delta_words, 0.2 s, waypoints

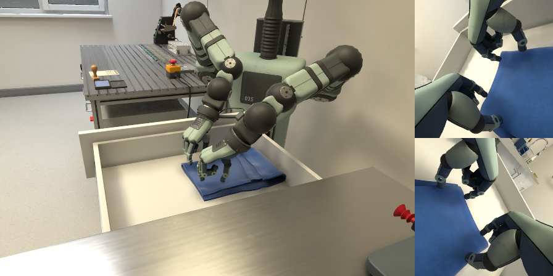R -13 418 690, 0 100 0, -67 0 -74, 24, tips 13 14 104, 13 64 105, 6 37 63, -8 34 56. L 30 417 598, 0 100 1, 100 0 -5, 24, tips 13 -14 104, 13 -65 105, 6 -37 62, -8 -34 55. Camera 1221, 2 45 89, 100 -4 0

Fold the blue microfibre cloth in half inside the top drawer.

R right 4 down 16 near 2 tipaway 0 close 1t499500500i500500500m500500500r500500500 L right 2 down 16 tipleft 1 close 1t500500500i500501500m500500500r500499501
